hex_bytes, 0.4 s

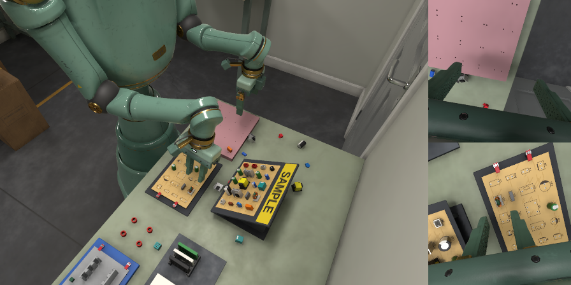R -44 704 440, -13 97 -20, -80 2 59, 33. L 124 688 727, 0 100 0, 51 0 86, 110. Base. Camera 1585, 1 79 62, 100 -1 0

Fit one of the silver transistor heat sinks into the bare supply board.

7AC799814789788B38B26800800800800800800000800800800
